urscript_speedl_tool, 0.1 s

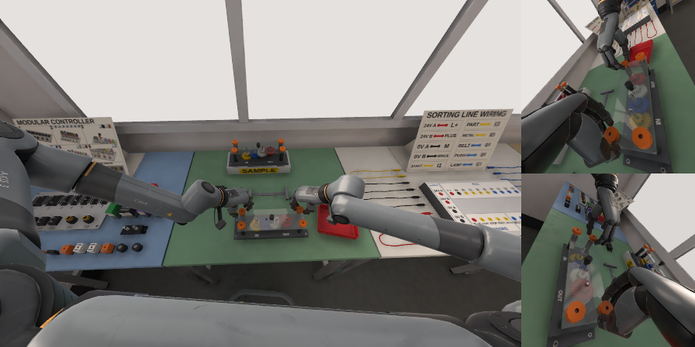R 152 605 309, 0 100 -1, -83 1 56, 20, tips 16 28 123, 25 65 125, 6 64 124, -13 40 59. L -73 605 304, 0 100 1, -79 0 -62, 32, tips 17 -22 123, 26 -70 124, 6 -71 124, -13 -40 65. Base. Camera 1506, 0 78 62, 100 0 0

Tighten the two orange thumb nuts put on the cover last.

speedl(in_tool([0.000, 0.006, -0.001, 0.02, -0.02, 1.79]), a=5) # right
rq_move(241) # right
set_thumb([0.000, 0.000, 0.000]) # right
set_index([0.000, 0.000, 0.000]) # right
set_middle([0.000, 0.000, 0.000]) # right
set_ring([0.000, 0.000, 0.000]) # right
speedl(in_tool([0.002, -0.005, -0.002, 0.01, -0.02, -1.76]), a=5) # left
rq_move(174) # left
set_thumb([-0.007, -0.030, 0.000]) # left
set_index([0.001, 0.018, 0.000]) # left
set_middle([0.000, 0.022, 0.000]) # left
set_ring([0.000, 0.000, 0.000]) # left
set_base([0.000, 0.000, 0.00])
